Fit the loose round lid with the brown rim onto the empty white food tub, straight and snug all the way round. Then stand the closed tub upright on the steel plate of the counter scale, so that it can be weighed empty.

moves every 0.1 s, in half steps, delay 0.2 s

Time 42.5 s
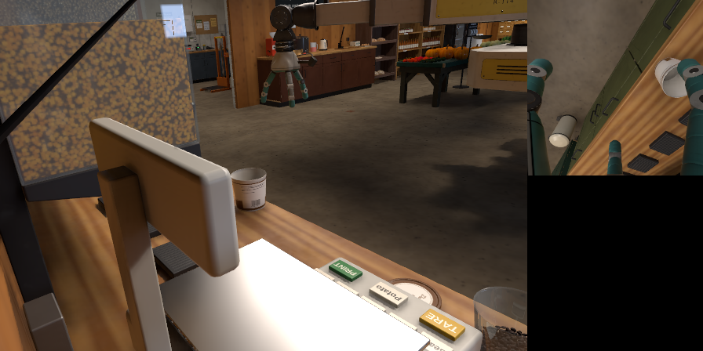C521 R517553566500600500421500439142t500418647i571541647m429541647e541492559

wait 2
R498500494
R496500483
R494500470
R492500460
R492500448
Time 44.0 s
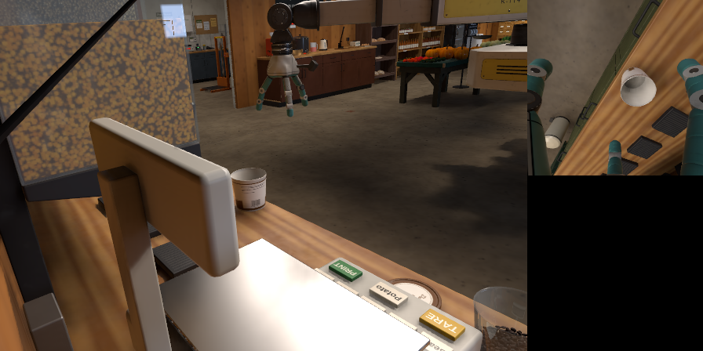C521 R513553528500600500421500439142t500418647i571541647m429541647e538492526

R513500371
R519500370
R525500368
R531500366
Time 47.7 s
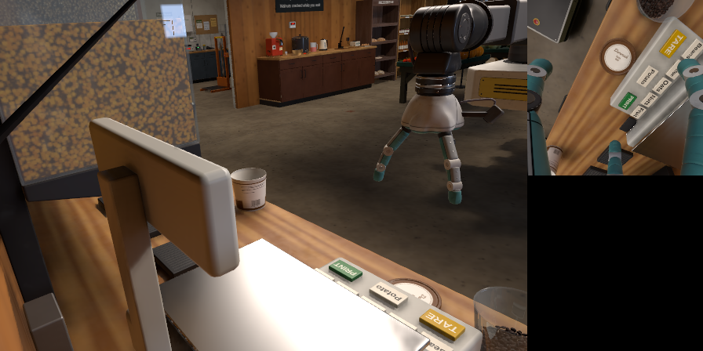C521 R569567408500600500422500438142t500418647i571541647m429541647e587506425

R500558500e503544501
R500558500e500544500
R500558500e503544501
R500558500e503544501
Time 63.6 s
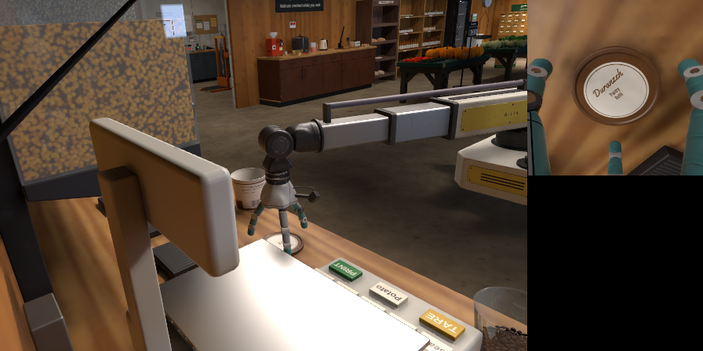C521 R504622465500600500422500437142t500418647i571541646m429541647e528560473

R500508500
R500508500
R500508500
R500510500
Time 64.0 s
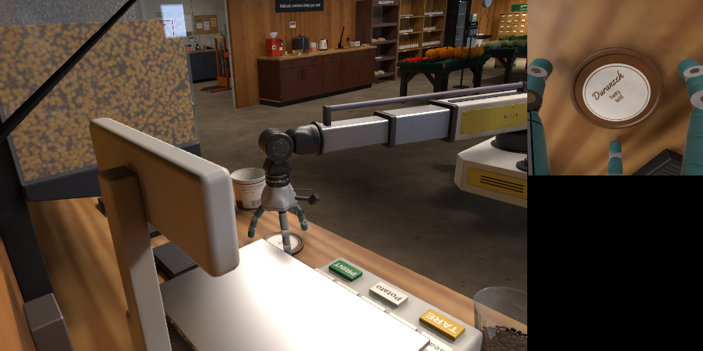C521 R504624465500600500422500437142t500418647i571541646m429541647e528562472

R500510500
R500510500
R502510499
R502510499
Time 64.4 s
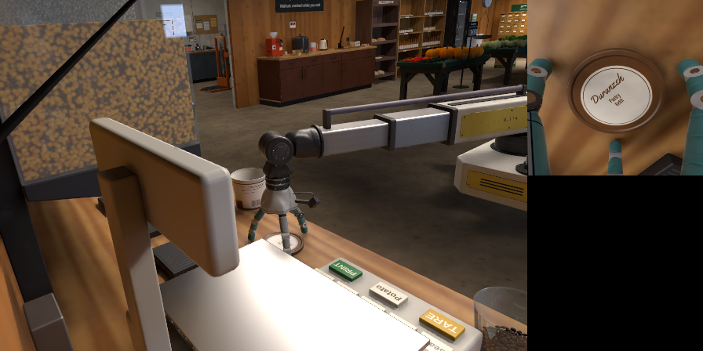C521 R504626465500600500422500437142t500418647i571541646m429541647e528564472

R500498500e500498500
Rt500501500m502498501
Ri500498501
Rt500501500
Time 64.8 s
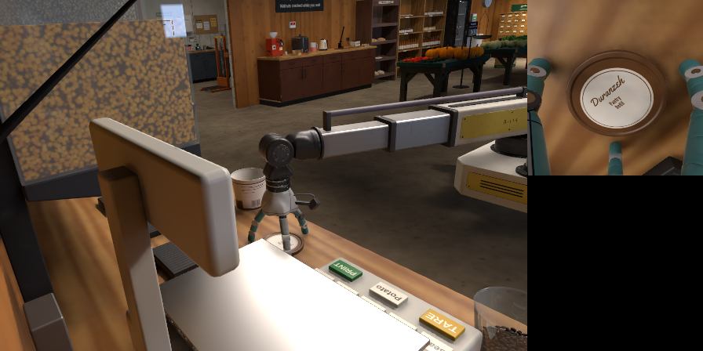C521 R504626465501600500422500437142t500417646i571541646m428541646e528565472

hold
hold
R500498500
hold
Rt500501501m502499501
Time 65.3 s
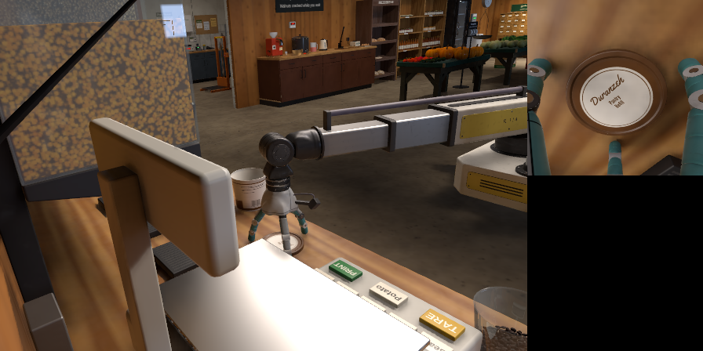C521 R504626465500600500422500437142t500418646i571541647m429541646e528564472

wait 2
Rt500502500i498499500m502499500
Rt500505500i495498500m504498500
Rt500508500i493496500m507496500
Rt500510500i492495500m508495500
Rt500510500i491495500m509495500
Rt500508500i491495500m510494500
Rt500507500i490495500m511494500
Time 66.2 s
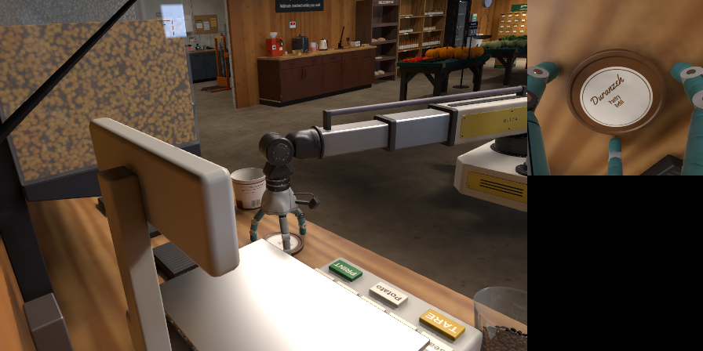C521 R504626465500600500422500437129t500427647i563536647m437536647e528564472

Rt500507500i490494500m511494500
Rt500507500i491495500m505497500
Rt500499501i495497501m506497501
Rt500508502i484491501m518490501
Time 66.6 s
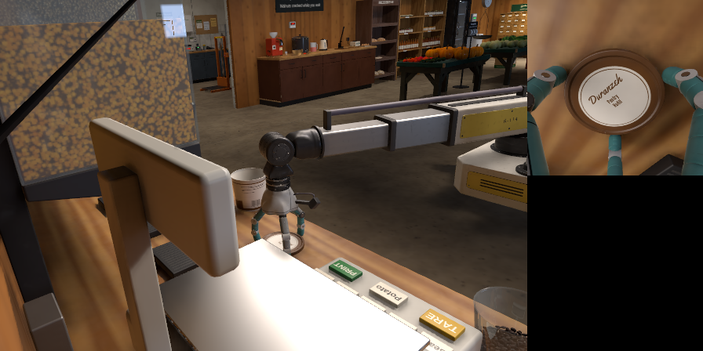C521 R504626465500600500422500437113t500434647i555532646m444532646e528564472

Rt500518501i473485499m529484499
Rt500522501i470483498m531482498
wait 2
R500496500t500521500
R500486500e500486500
R501472502e500472500
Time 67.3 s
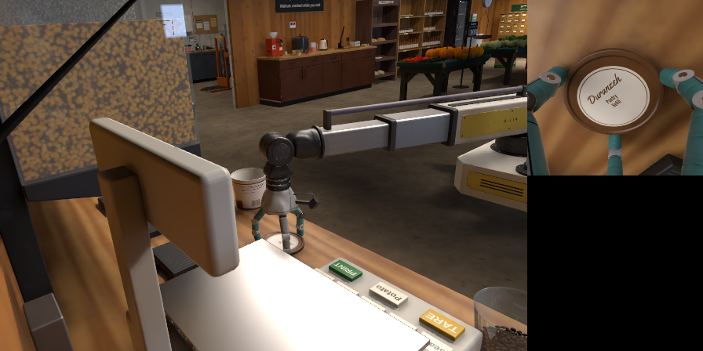C521 R504626465500600500422500437110t500435647i554531647m446531646e528564472

R501456502e498462501
R498444501e498456501
R500440500e500454500
R500442500e500454500
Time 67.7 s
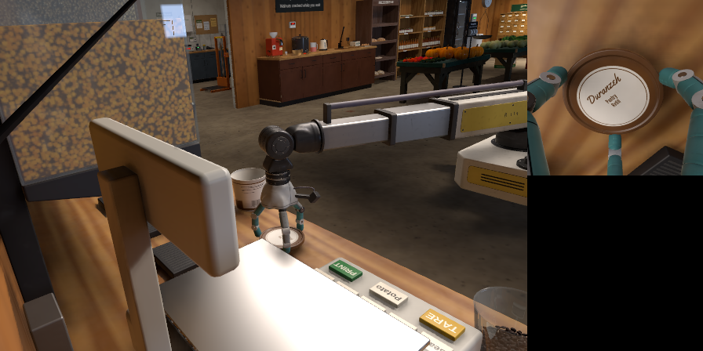C521 R504619465500600500422500437110t500434647i554530647m446531646e528557472

R500442500e500454500
R500442500m529482497e500456500
R500442500e500456500
R500442500e500456500
